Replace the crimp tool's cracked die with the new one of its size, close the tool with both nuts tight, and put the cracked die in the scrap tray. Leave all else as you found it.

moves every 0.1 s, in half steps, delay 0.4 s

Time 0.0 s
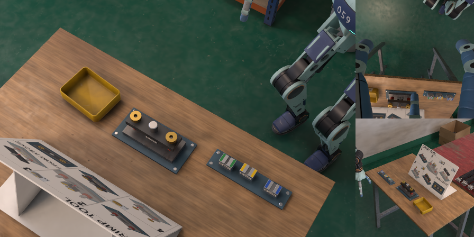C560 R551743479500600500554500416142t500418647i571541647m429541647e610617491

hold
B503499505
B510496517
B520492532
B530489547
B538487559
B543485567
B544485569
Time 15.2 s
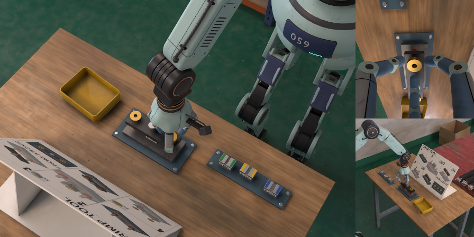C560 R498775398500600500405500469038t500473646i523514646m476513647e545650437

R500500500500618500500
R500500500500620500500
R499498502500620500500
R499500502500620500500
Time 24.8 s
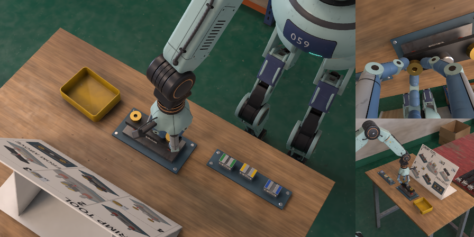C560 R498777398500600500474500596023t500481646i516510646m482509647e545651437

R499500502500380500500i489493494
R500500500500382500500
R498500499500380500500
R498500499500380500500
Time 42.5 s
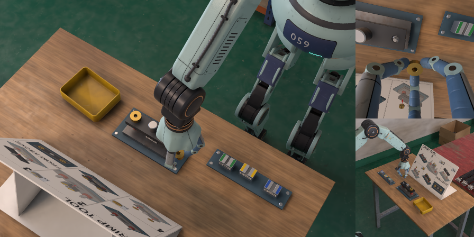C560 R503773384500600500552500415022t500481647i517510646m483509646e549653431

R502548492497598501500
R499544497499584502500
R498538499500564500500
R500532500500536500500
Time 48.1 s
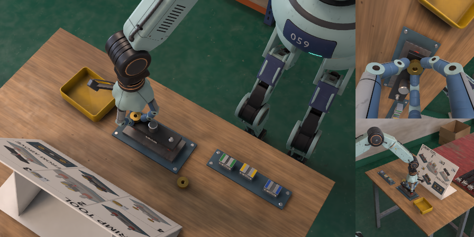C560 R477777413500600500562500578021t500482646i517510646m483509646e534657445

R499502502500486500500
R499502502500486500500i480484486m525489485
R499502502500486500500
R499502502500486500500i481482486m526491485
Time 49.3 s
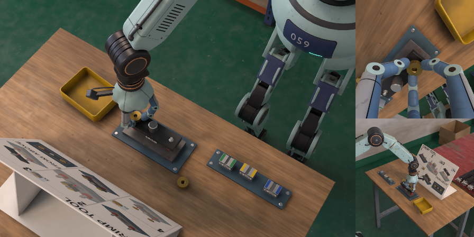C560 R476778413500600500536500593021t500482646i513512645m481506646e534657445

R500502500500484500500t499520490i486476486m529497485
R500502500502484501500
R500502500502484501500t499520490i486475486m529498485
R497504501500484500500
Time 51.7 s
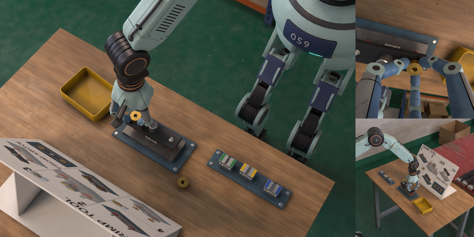C560 R476777413500600500428500569021t500481647i517507645m484510646e534657445

R499498502500386500500m511491494
R499498502500384500500t500511495i490496495
R497498501500384500500
R497498501500384500500
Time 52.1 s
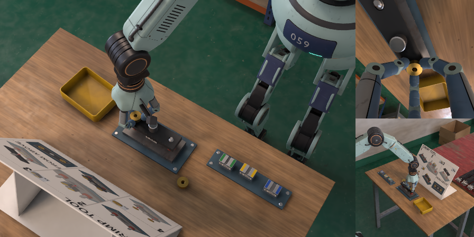C560 R477777413500600500401500489022t500481647i516509645m482509646e534657445

R497498501500384500500
R496498500500384500500
R498500499500386500500i492493495m511493494
R498500499499384502500i493489495m511496495
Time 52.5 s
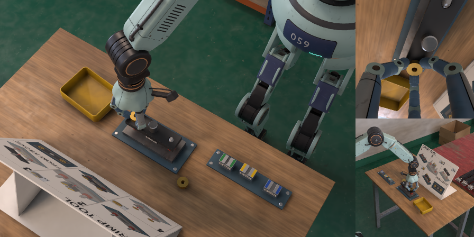C560 R477777413500600500443500418022t500481647i516509646m482509646e534657445

R498500499499382502500
R499500497500384500500
R501500498502386501500
R501500498500384500500m511495495
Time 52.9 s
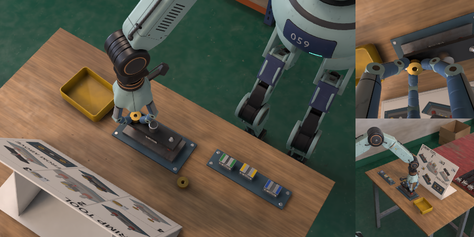C560 R477777413500600500525500403022t500481646i516512646m482507646e534657445

R500498500500392500500t500508497i493493496m508496496
R502500501500432500500t500503499i497498499m503499499
R502500501500474500500t500499500i501501500m499500500
R500500500500496500500t500497500i503502500m497502500
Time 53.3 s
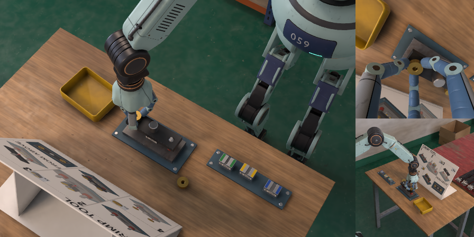C560 R477777413500600500590500457022t500481646i517511646m483508646e534657445

R500500500t500495500i505502500m496503500
Rt500493500i506503500m495505500
Ri504501500m496503500
Rt500497500
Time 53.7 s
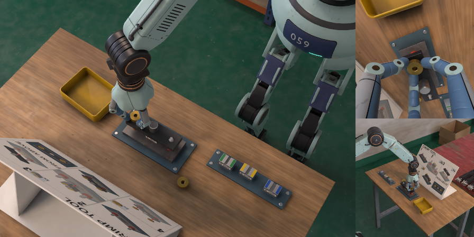C560 R477777413500600500600500508024t500480647i517511646m482508646e534657445

Rm499501501
hold
hold
R500492500500546500500
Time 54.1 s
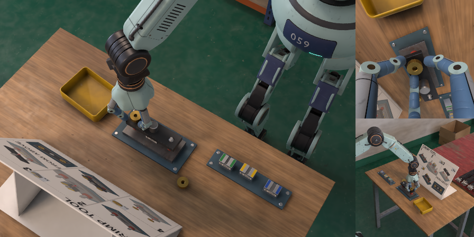C560 R477777413500600500600500508037t500473647i523514646m477512646e534657445

R499484502500594500500
R499486502500612500500
R500496500500614500500
R499500497500614500500
R499502497500612500500
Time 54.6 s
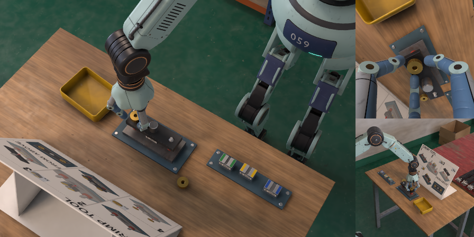C560 R477776413500600500599500484038t500473647i523513646m476513647e534657445

R500500500500614500500
R502500501500614500500
R500500500500612500500
R500502500500612500500
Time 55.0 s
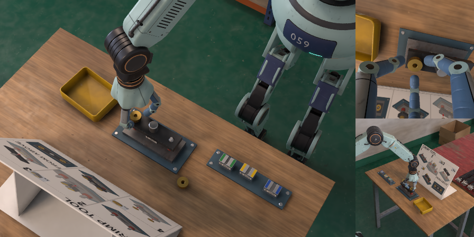C560 R477775413500600500553500415038t500473647i523513646m476513647e535656445

R500502500500614500500
R500500500500614500500
R500500500500614500500
R500500500499614502500
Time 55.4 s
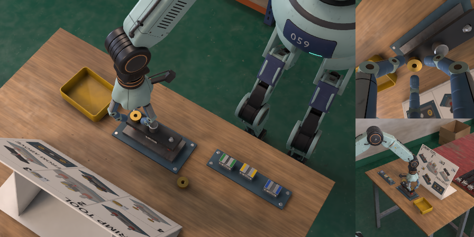C560 R477775413500600500472500404038t500473647i523513646m476513647e535656445

R498500499499614502500
R500500500498614499500
R500500500498614499500
R499500502500612500500
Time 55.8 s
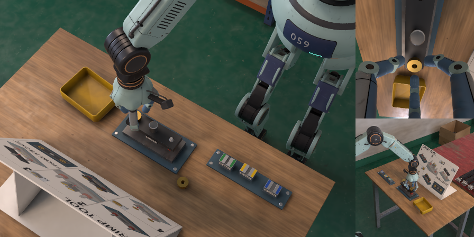C560 R477775413500600501409500458038t500473647i523513646m476513647e535656445

R500500500500612500500
R500500500500614500500
R500498500500614500500
R500498500500614500500
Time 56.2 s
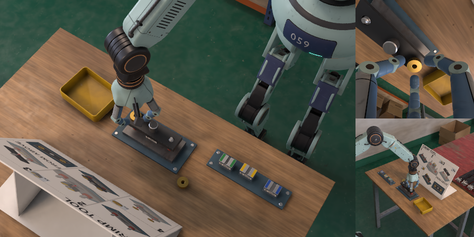C560 R476775413500600500409500541038t500473647i523513646m476513647e534656445

R500500500500612500500
R502502501500612500500
R503510499500614500500
R501516498500606500500t500506500i496498501m505497500
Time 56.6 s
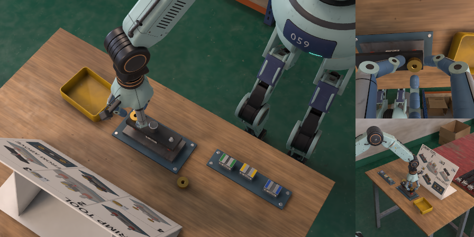C560 R476775413500600500471500596038t500473647i523513646m476513647e534656445

R500512500500566500500
R500504500500524500500t500506500i496498500m505497500
Rt500506500i495497500m506497500
Rt500505500i494497500m505497500
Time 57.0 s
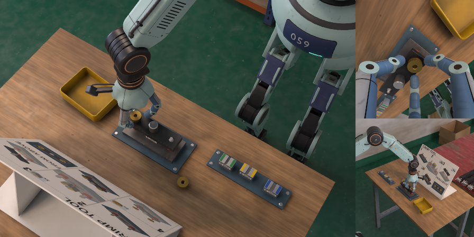C560 R477776413500600500552500585038t500473647i523513646m476513647e534656445

Rt500501500i495497500m506497500
Rt500503498i496498498m504498498
Rt500507496i492495495m509495495
Rt500512494i487493492m513493492
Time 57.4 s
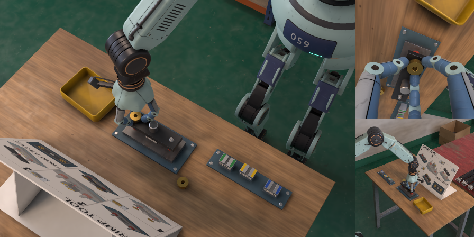C560 R477777413500600499568500574025t500480647i519511647m482510647e534657445

Rt500511495i487492493
R500498500500492500500
R500498500500454500500
R500498500500412500500
R500498500500390500500t500510496
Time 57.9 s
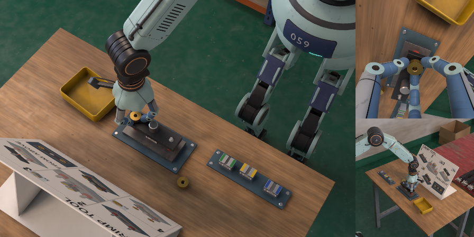C560 R477777413500600500567500574023t500481646i518510647m484509647e534657445

R500498500500386500500
R500498500499386502500
R498498499499388502500
R498498499500388500500
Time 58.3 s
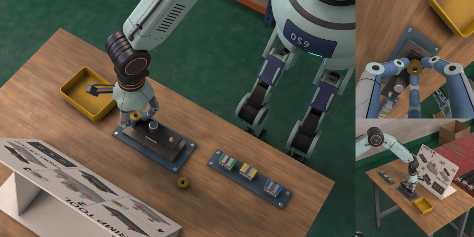C560 R477777413500600500539500592022t500481646i517510647m484509647e534657445

R498498499500386500500
R498500499500386500500
R500500500500386500500i489491494m514494493
R500500500500386500500
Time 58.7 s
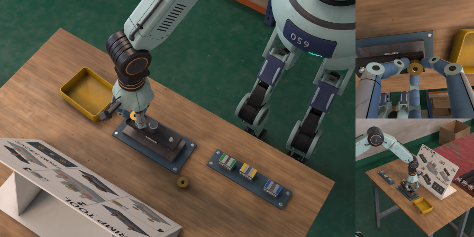C560 R477777413500600500457500590022t500481646i517511647m483509647e534657445

R498500499500386500500
R498500499500388500500
R498498499500386500500
R500498500500386500500
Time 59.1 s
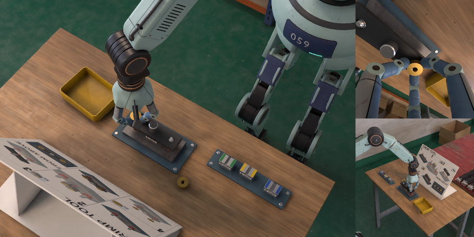C560 R477777413500600500404500527022t500481646i516511646m483508647e534657445

R500498500500386500500
R500500500500388500500
R500500500500386500500
R500500500500386500500
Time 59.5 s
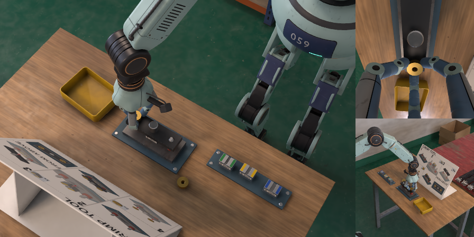C560 R477777413500600500416500445022t500481647i517510646m483508647e534657445

R500500500500386500500i490490494
R501500498502386501500
R500500500501386503500
R500500500500386500500
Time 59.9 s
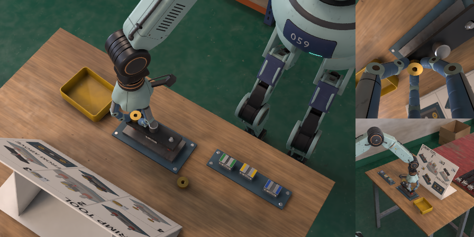C560 R477777413500600500486500401022t500481647i516511647m483509646e534657445

R500498500500386500500
R500500500500386500500
R500500500500394500500t500508497i491493496m510496496
R500500500500434500500t500503499i497498499m504499499
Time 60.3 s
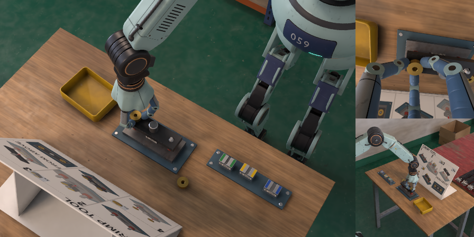C560 R477777413499600500565500424022t500481646i517510647m483509646e534657445

R499500502500478500500t500499500i501500500m499500500
Rt500497500i503501500m497501500
Rt500495500i505502500m496502500
Rt500492499i506503499m494504499
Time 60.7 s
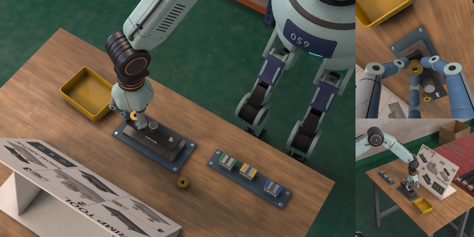C560 R477777413500600500600500498022t500481647i518510647m483509646e534657445

Rt500495500i504503500
Ri502502500m497502500
hold
hold
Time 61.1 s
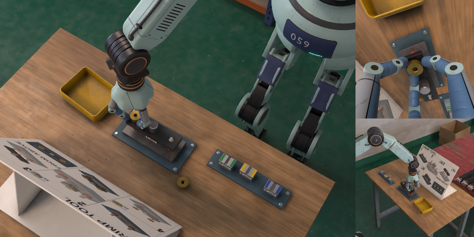C560 R477777413500600500600500508028t500478647i520511647m481510647e534657445

R501490498500546500500m501500500
R501484498500594500500
R500488500500610500500
R499496502500612500500
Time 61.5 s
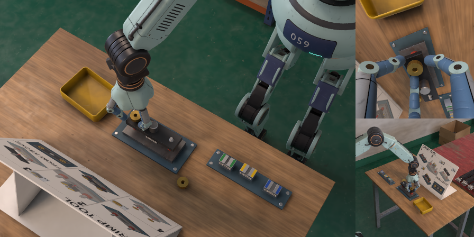C560 R477777413500600500600500508038t500473647i524514647m476513647e534657445

R500500500500614500500
R500500500500612500500
R500500500500612500500
R500500500500616500500
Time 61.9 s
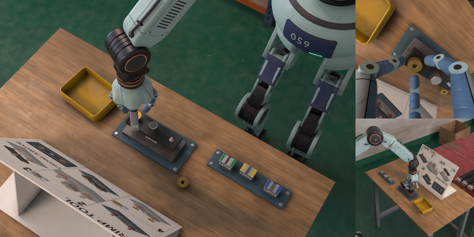C560 R477775413500600500584500445038t500473647i524514647m477513647e535656445

R501500498500614500500
R501500498500612500500
R498500499498614499500
R500500500498614499500
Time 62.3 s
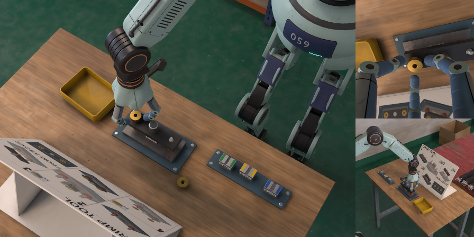C560 R477775413499600500514500401038t500473647i524514647m477513647e535656445

R499500502500614500500
R500498500500612500500
R500500500500612500500
R500500500500612500500
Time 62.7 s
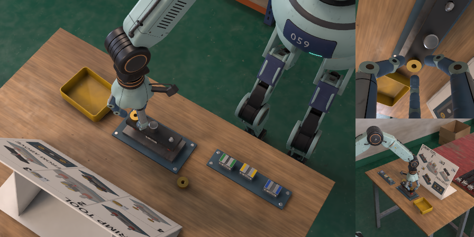C560 R477775413500600500434500424038t500473647i524514647m477513647e535656445

R500500500500614500500
R500500500500614500500
R500500500500614500500
R500500500500612500500
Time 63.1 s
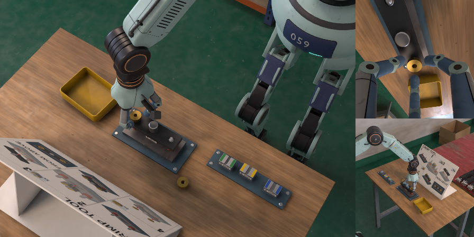C560 R477775413500600500400500499038t500473647i524514647m477513647e535656445

R500500500500612500500
R500500500500614500500
R500500500500614500500
R500502500500614500500
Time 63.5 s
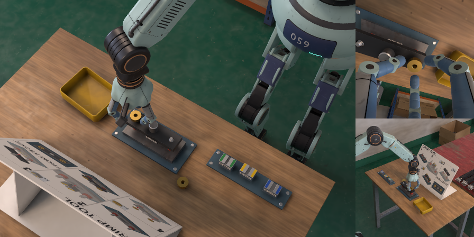C560 R477775413500600500433500575038t500473647i524514647m477513647e535656445

R500508500500614500500
R500514500500606500500t500505500i495497500m504498500
R500512500500568500500
Rt500505500m504498500
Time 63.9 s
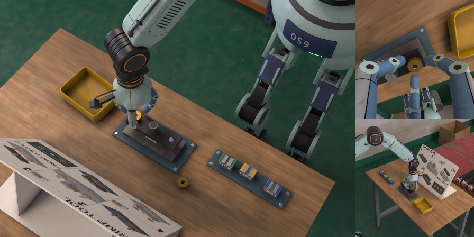C560 R477775413500600500512500599038t500473647i524514647m477513647e534656445

Rt500505500i495497500m504497500
Rt500505500i495497500m504497500
Rt500505500i495497500m504497500
R500500500500492500500t500502499i497498498m503499499
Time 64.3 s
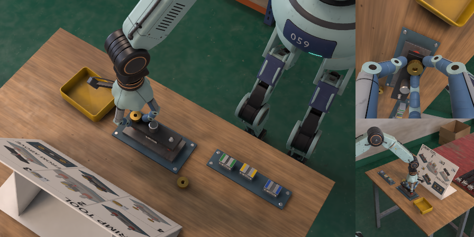C560 R477777413500600499568500574030t500477647i520512647m480512647e534657445

R500500500500454500500t500505497i492495495m507496496
R500502500502410501500t500509495i488493493m512494493
R500500500500390500500t500510495i487492493m513494493
R500500500500388500500
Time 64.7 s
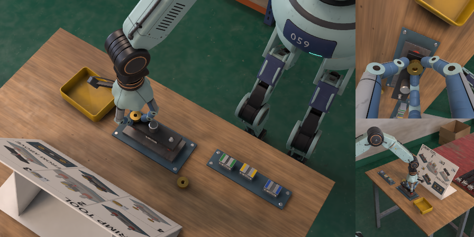C560 R477777413500600499567500574024t500481647i518510648m482510647e534657445

R500500500500386500500i488492494
R500498500500386500500
R500498500500386500500
R500498500500388500500
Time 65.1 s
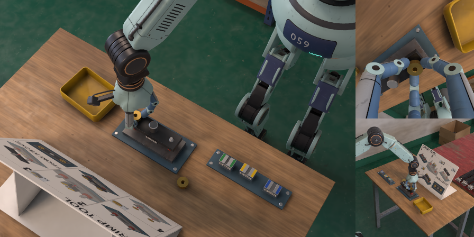C560 R476777413500600500508500600022t500481646i516510646m482509646e534657445

R500498500500386500500
R500498500500386500500
R500498500500386500500
R499498502500386500500
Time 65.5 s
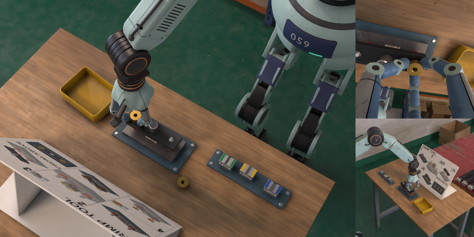C560 R477777413500600500431500572022t500481646i516510646m482509646e534657445

R499498502500386500500
R500498500500386500500
R500498500500386500500m513496494
R498498499500388500500
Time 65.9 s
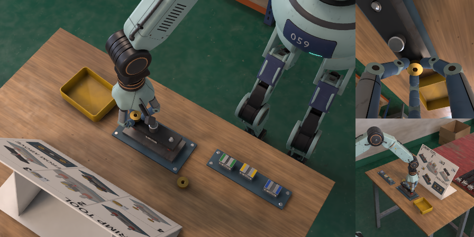C560 R477777413500600500400500495022t500481646i516510646m482509646e534657445

R498498499500388500500
R500500500500388500500
R500500500500386500500
R498500499500386500500
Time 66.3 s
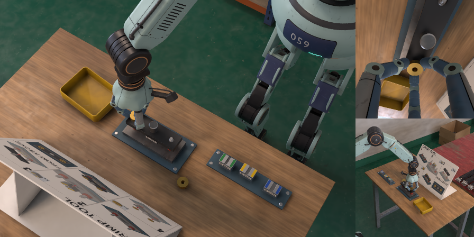C560 R477777413500600500438500421022t500481646i517510646m483509646e534657445

R499500497502388501500t500508497i489493495m512496495
R501500498502388501500t500509496i488493494m512495495
R501500498500388500500
R500500500500386500500
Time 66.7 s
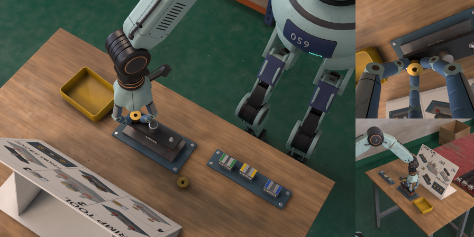C560 R477777413500600500519500402022t500481646i517509646m483510646e534657445

R500500500500386500500
R501502498500394500500t500507497i490494495m509496496
R500502500500434500500t500502499i497498499m503499499
Rt500499500i501500500m499501500
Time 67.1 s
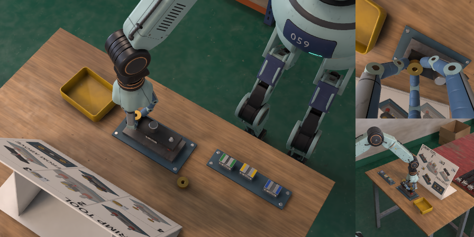C560 R477777413500600500586500449022t500481646i517509646m483509646e534657445

Rt500497500i503501500m497502500
R500502500500500500500t500495500i505502500m496503500
Rt500493500i506504500m495504500
Ri504503500m496502500
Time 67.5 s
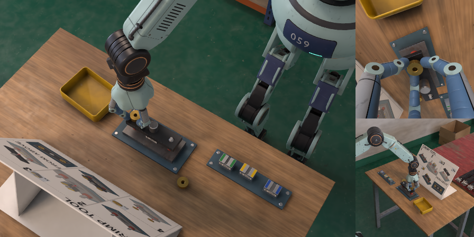C560 R477777413500600500600500508024t500481646i518510647m482510646e534657445

Rt500497500
hold
hold
R501490498500548500500
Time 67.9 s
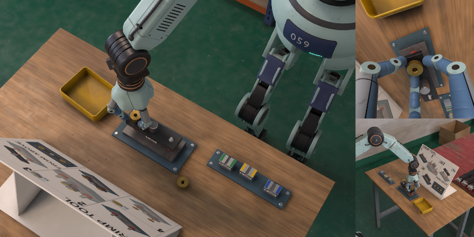C560 R477777413500600500600500508035t500475646i523512647m478513646e534657445

R501482498500594500500
R500486500500612500500
R502496501500614500500
R500500500500612500500
R498502499500612500500
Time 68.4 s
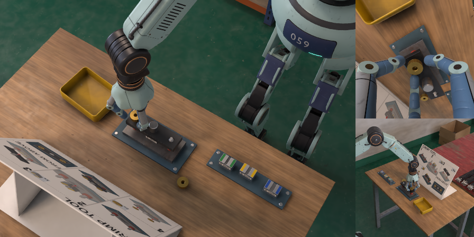C560 R477776413500600500599500484038t500473646i524513647m476513646e534657445

R500502500500614500500
R500500500500614500500
R500500500498612499500
R500500500498612499500
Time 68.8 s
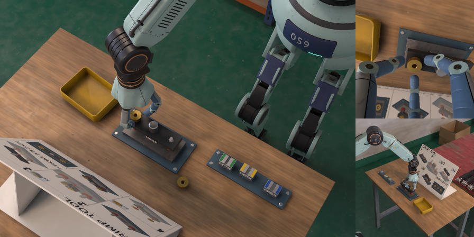C560 R477774413500600500553500415038t500473646i524513647m476513646e535655445

R500500500500612500500
R500500500500614500500
R500500500500614500500
R500498500500614500500
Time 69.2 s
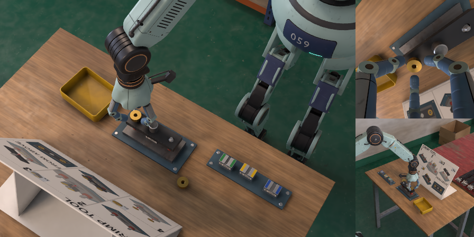C560 R477775413500600500471500404038t500473646i524513647m476513646e535656445

R500500500500614500500
R500500500500614500500
R498500499500614500500
R498500499500612500500
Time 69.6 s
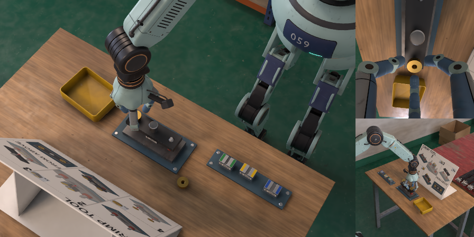C560 R477775413500600500409500458038t500473646i524513647m476513646e535656445

R500500500500612500500
R502500501500614500500
R500500500499614502500
R499500502499614502500
